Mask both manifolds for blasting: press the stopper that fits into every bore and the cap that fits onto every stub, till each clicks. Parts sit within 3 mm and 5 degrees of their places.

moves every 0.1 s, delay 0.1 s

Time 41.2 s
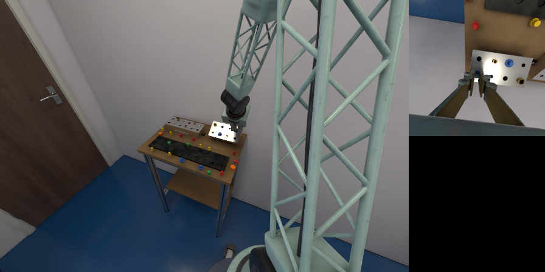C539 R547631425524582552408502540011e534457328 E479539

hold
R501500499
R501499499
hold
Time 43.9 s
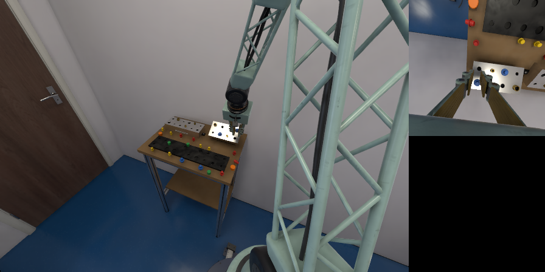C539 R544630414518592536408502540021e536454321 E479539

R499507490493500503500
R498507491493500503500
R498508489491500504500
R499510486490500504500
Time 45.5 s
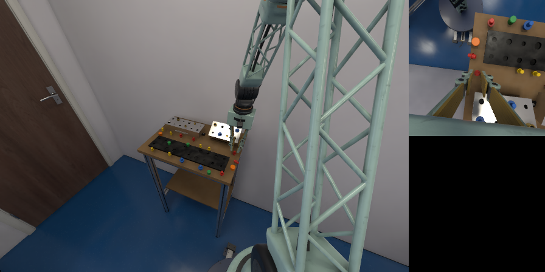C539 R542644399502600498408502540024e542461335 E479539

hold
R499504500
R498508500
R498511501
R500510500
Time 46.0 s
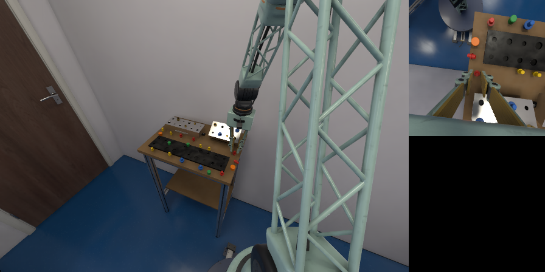C539 R542646399502600499408502540024e542462338 E479539

R500508500
R500505500
R500503500
R500502500
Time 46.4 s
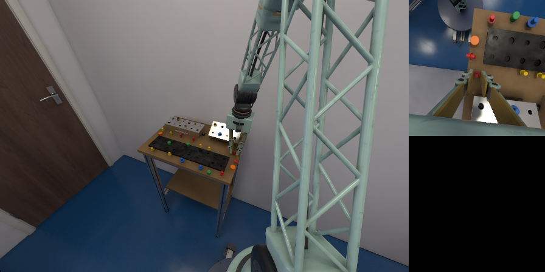C539 R542649399502600498408502540024e542464340 E479539

hold
hold
R500500500500499500486
hold
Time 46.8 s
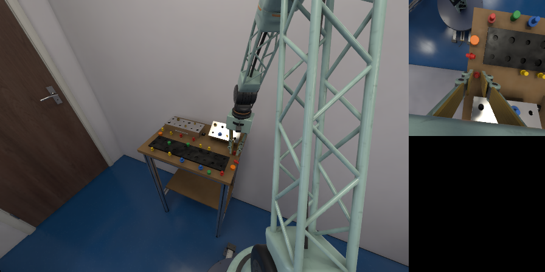C539 R542650399502600499408502539024e541464340 E479539

hold
hold
hold
hold
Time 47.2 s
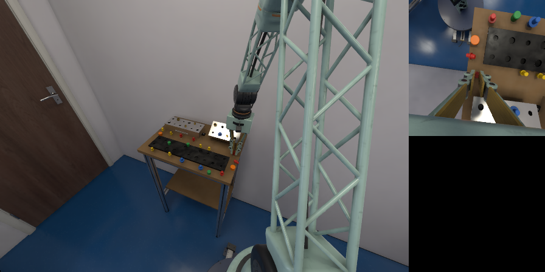C539 R542650399502600499408502539012e542464340 E479539

R500500499500500500494
R500500500500500500494
R500500500500500500494
hold
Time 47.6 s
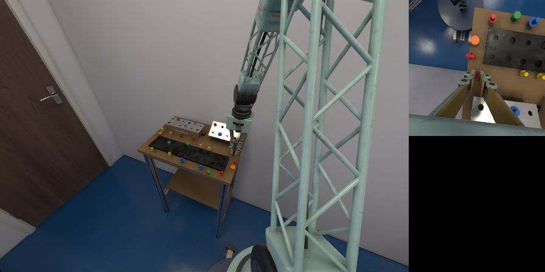C539 R542650399502600499408502539011e541464340 E479539

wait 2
R500492499501500500500
R500483499
R500473499502500499500
R499470503502500498500
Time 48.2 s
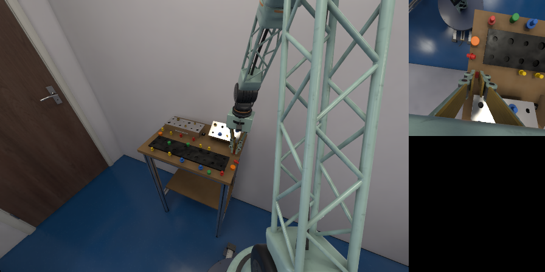C539 R542645399502600500408502539011e541460333 E479539

R493472512506500497500
R487479523510500495500
R483484529512500494500
R482487531514500494500
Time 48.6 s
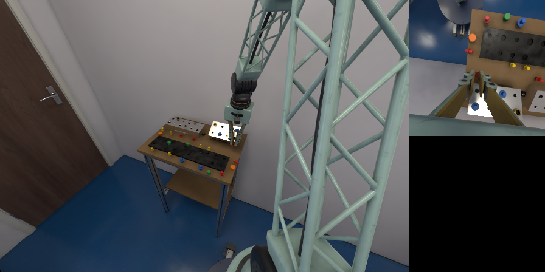C539 R538634405507599511408503539011e537456325 E479539

R483490529514500495500
R485491525513500495500
R487492523512500496500
R487492522511500496500
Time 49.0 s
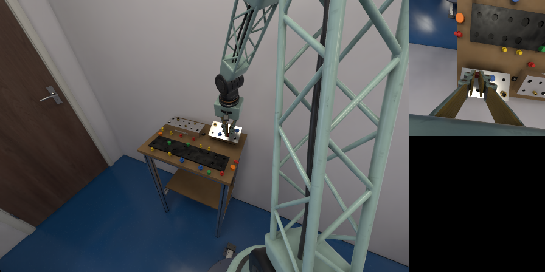C539 R531629417515595528408503540011e530455323 E479539

R488492521510500496500
R489492521510500496500
R490494520510500496500
R492498519510500496500
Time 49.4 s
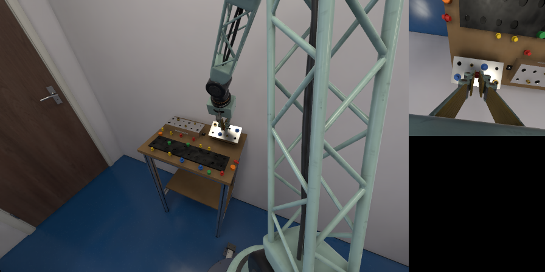C539 R526626426521589541409502541011e525456324 E479539

R494502516509499497500
R498506512507499498500
R501508507505500499500
hold
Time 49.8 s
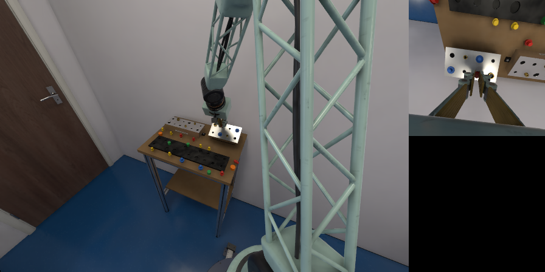C539 R524628432524583550409502541011e522459329 E479539

hold
hold
R500501500
hold
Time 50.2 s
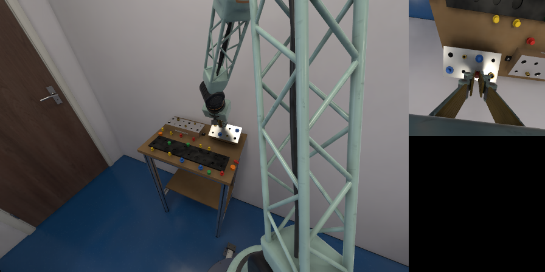C539 R524628432524582551409501541011e522459329 E479539

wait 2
R499501501
hold
R500502502
R501502501
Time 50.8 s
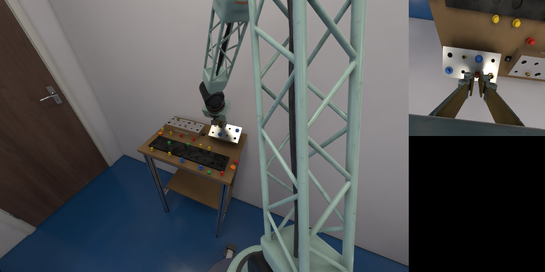C539 R524629433524582551409501541011e521459330 E479539

R501502501
R501502501
R501502502
R501503502
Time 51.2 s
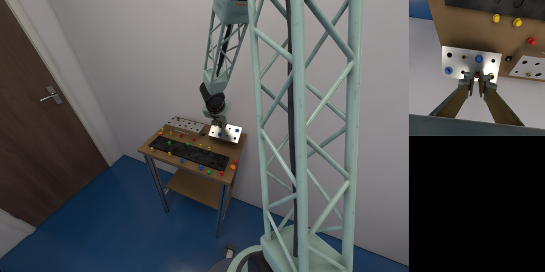C539 R524630433524582551409501541011e522460331 E479539

R501503502
R501503502
R501502501
R501502501
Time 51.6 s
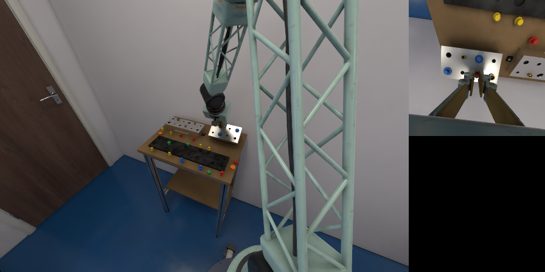C539 R525631434524582551409501541011e521461332 E479539

R502502502
R502502502
R500500500
hold
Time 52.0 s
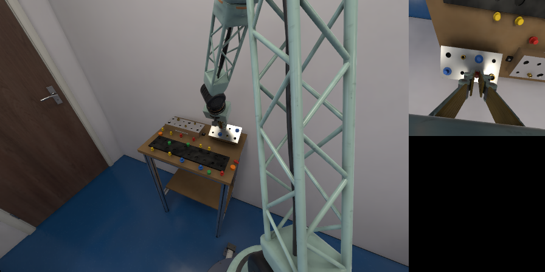C539 R525631434524582552409501541011e521461332 E479539

hold
hold
hold
hold
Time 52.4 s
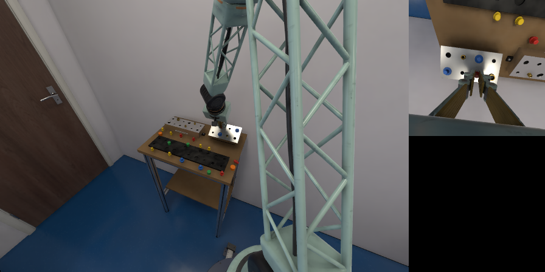C539 R525631434524583551409501541011e521461332 E479539

R500499499
R500498499
hold
hold
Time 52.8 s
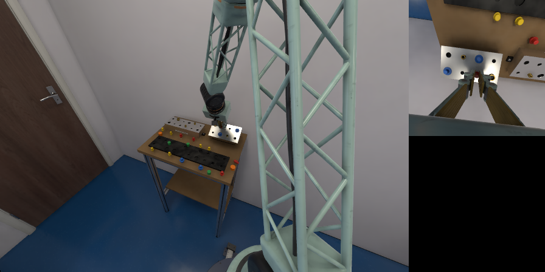C539 R525631434524583550409501541011e521461332 E479539

hold
hold
hold
hold
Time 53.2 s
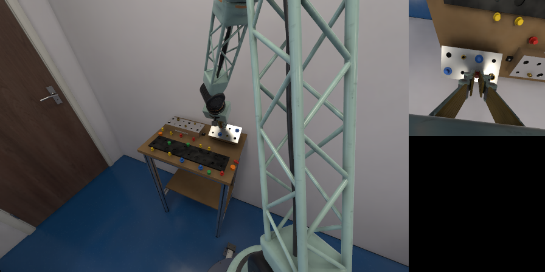C539 R525631434524582551409501541011e521461332 E479539

R499497499
R499495498
R499495497
R499496497
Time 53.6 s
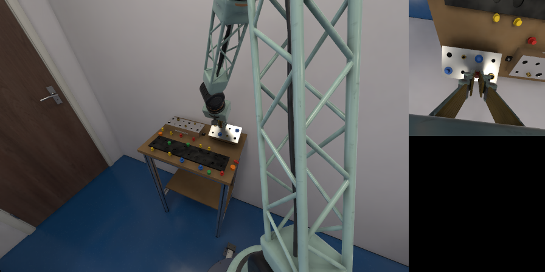C539 R524629433524582551409501541011e522460330 E479539

R499497497
R499498498
hold
hold
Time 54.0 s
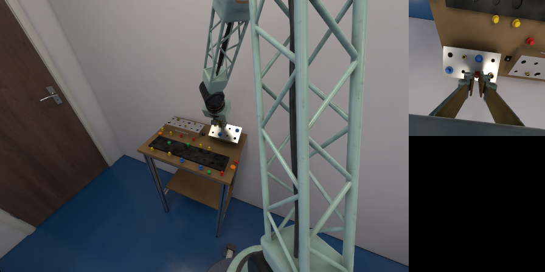C539 R524628432524582551409501541011e521459329 E479539

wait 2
R501501501
R501502502
R500502502
R500502501
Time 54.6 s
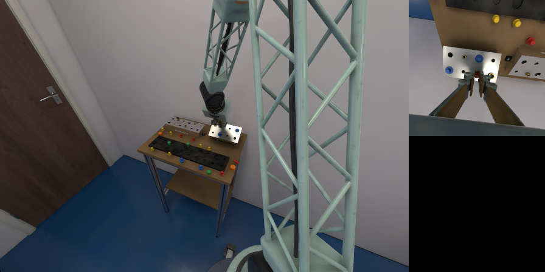C539 R524629433524582551409501541011e521459330 E479539

R501502501
R501502502
R501502502
R501502502
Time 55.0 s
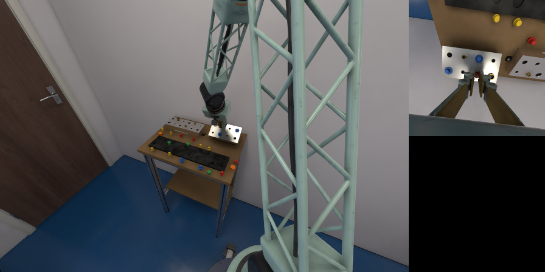C539 R524630433524583551409501541011e522460331 E479539

R501502502
R501502502
R501503502
R501502502
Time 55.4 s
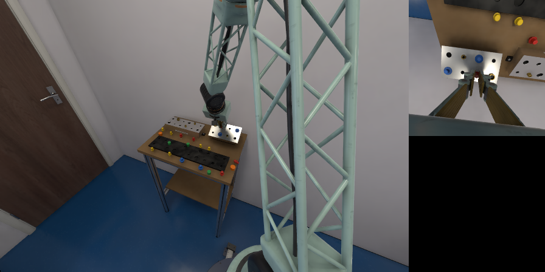C539 R525631434524583551409501541011e521461332 E479539

R501502501
R501503502
R501504503
R501505503
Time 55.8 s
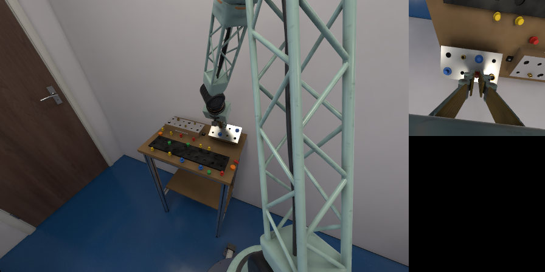C539 R525631434524582551409501541011e521461333 E479539

R502506504
R500500501
hold
hold
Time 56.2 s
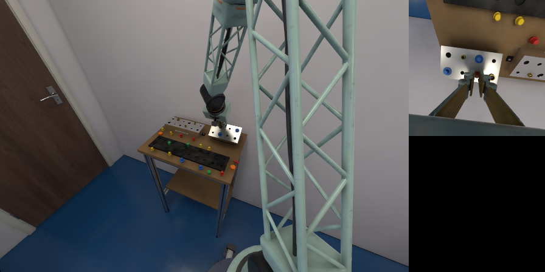C539 R524631434524583550409502541011e521461332 E479539

hold
hold
hold
hold
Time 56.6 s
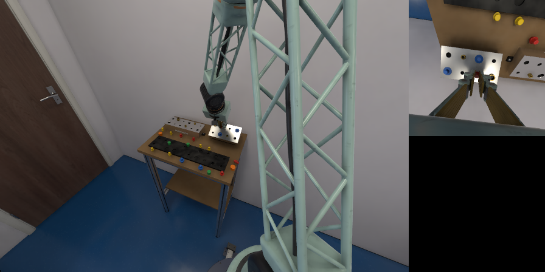C539 R525631434524583550409501541011e521461332 E479539

R501500501
R501500500
hold
hold
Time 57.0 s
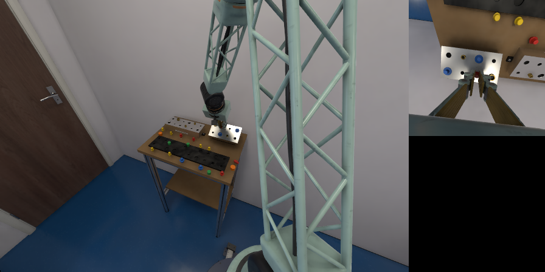C539 R525631434523582553409500541011e521461332 E479539

hold
hold
R501500500501499500500
hold
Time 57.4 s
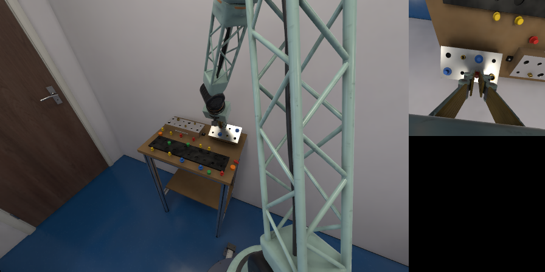C539 R524631434523581553408500540011e521461332 E479539

hold
hold
hold
hold
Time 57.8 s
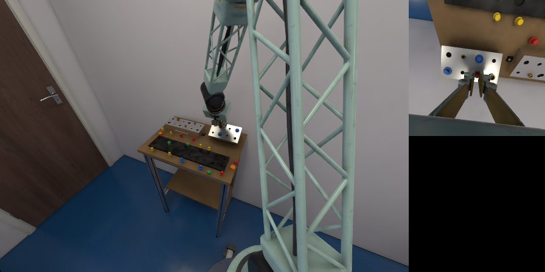C539 R525631434524583550409502541011e522461332 E479539

R499498498501500500500
R498495496
R498493494
R498493495
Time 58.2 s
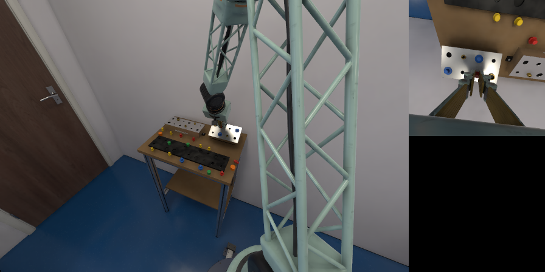C539 R524629433524582551409501541011e521459330 E479539

R498494496
R498496496
R499498498
hold
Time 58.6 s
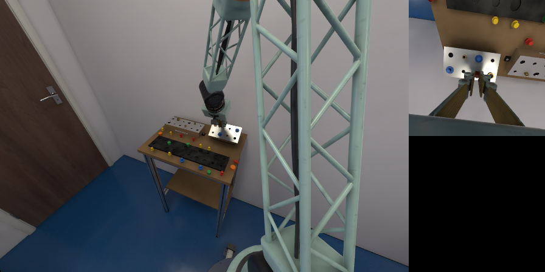C539 R523627431524583551409501541011e522458327 E479539

hold
R500500500
hold
R501501501
R502503503
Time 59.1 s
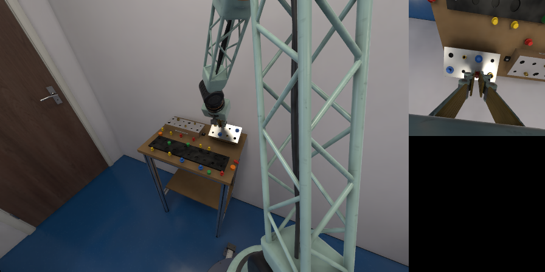C539 R523627431524583551409501541011e522458328 E479539

R502504504
R501503503
R501502502
R501503502
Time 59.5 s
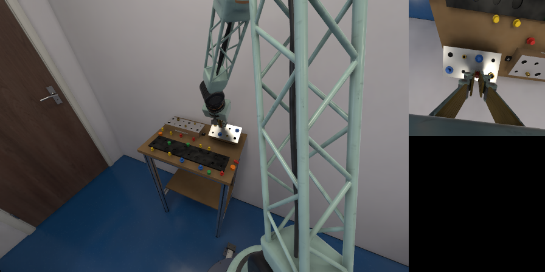C539 R524629433524583551409501541011e522459329 E479539

R501504502
R501503503
R501503503
R502504503
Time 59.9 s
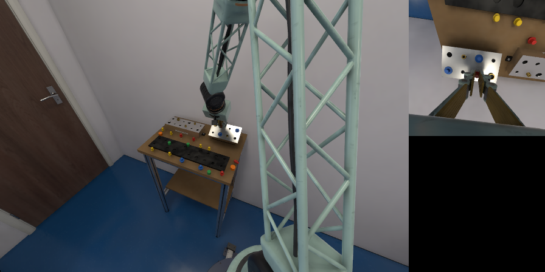C539 R524630434524583551409501541011e522460331 E479539

hold
R501501501
R501501501
hold
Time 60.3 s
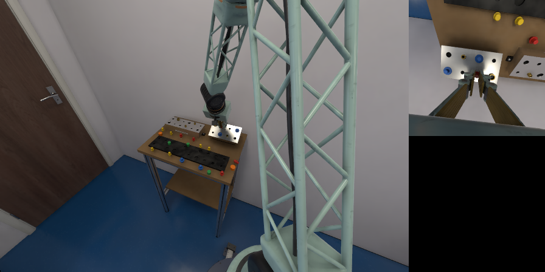C539 R525631434524583551409501541011e522461332 E479539

R501501501
R501501502
R502502502
hold
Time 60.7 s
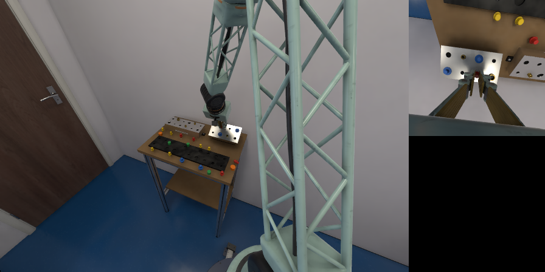C539 R525631434524583551409501541011e522461333 E479539

R500500500
hold
R501500501
hold
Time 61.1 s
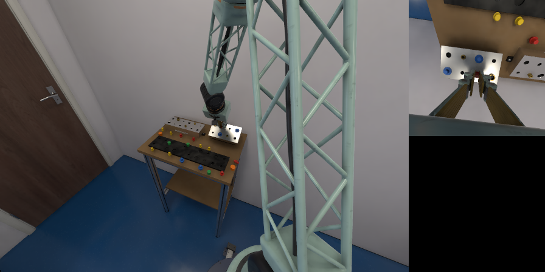C539 R525631434524583551409501541011e521461332 E479539

R501500501
hold
hold
hold
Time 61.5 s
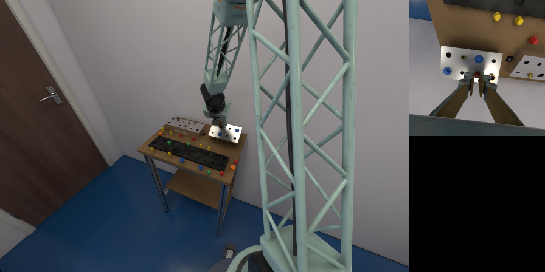C539 R525631434523582552409500540011e521461333 E479539

R501501501500500499500
R502502500503499500500
R502503501
R501502501499500500500
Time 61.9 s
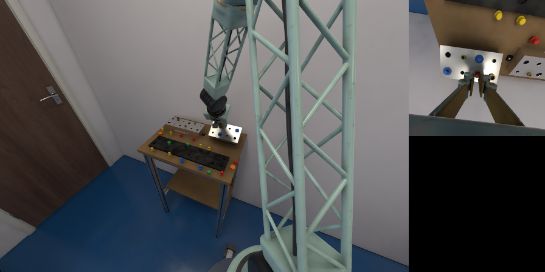C539 R525631434523581555408500539011e521461333 E479539

R501503501502500500500
R501503501505499500500
hold
hold
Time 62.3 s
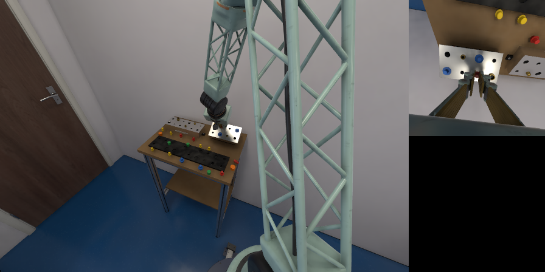C539 R525631434523579557408499539011e521461333 E479539

R501501501497501500500
R501499500495501500500
R499496499495501501500
R499494496
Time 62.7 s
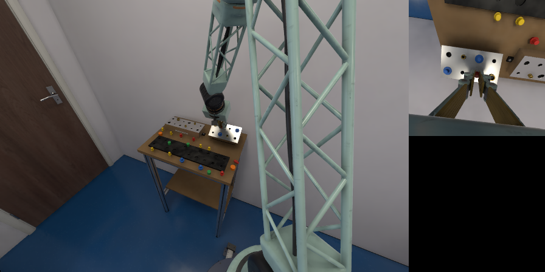C539 R524631434524584548409502541011e521461332 E479539

R499491494503499500500
R498493496
R498498498
hold
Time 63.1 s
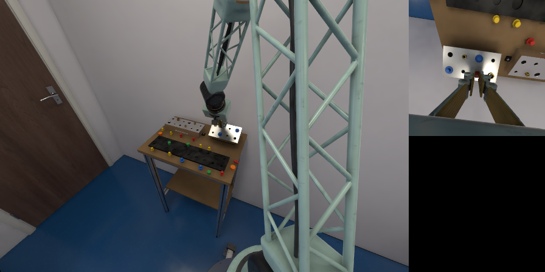C539 R524628432524583551408501540011e522459329 E479539

hold
hold
hold
R500499501498500500500
R500499502497501500500
